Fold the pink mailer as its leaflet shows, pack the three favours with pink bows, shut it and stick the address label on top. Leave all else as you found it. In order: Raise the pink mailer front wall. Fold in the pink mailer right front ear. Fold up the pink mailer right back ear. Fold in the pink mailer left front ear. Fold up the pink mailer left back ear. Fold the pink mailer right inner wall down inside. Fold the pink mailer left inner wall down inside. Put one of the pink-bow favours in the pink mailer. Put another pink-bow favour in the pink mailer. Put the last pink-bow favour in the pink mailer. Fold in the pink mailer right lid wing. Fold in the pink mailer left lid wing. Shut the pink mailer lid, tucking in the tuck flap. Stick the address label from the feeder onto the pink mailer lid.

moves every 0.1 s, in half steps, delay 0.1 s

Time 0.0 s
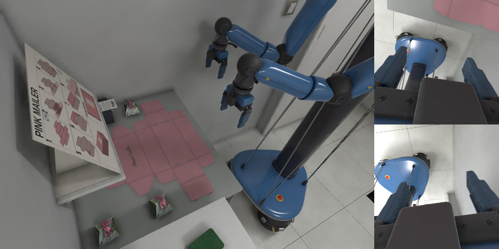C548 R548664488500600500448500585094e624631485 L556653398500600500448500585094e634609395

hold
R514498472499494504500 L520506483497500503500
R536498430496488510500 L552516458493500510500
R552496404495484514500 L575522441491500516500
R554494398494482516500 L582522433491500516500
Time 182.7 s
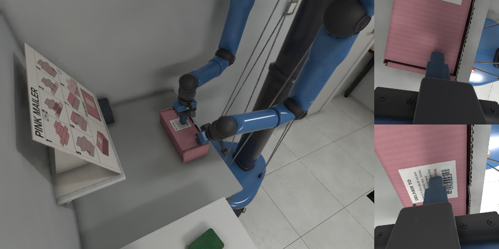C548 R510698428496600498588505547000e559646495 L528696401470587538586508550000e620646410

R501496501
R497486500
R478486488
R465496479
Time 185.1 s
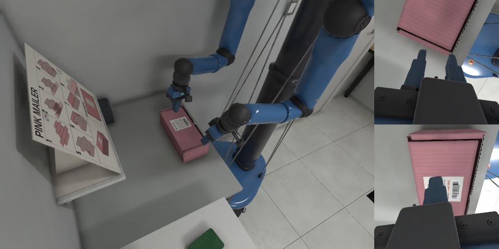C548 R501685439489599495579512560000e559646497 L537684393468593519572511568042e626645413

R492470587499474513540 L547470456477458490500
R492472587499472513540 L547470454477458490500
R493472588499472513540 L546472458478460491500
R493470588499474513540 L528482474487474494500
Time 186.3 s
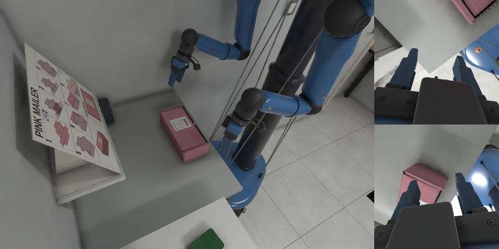C548 R498673472475596487551524583060e581645511 L550676381476596488543522588060e635643416

R500500503500498500500 L501500501
hold
hold
hold
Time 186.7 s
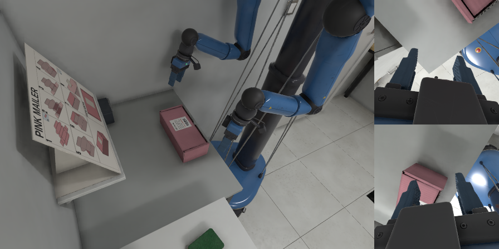C548 R498673472476596487550524583060e581645511 L550676381476596488543522588060e636643416

hold
hold
hold
hold
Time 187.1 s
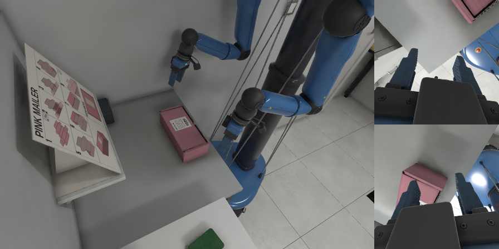C548 R498673472476596487550524583060e581645511 L550676381476596488543522588060e636643416

hold
hold
hold
hold
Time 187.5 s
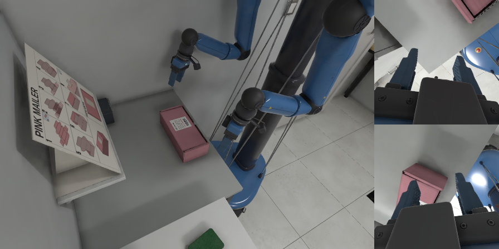C548 R498673472476596487550524583060e581645511 L550676381476596488543522588060e636643416

done
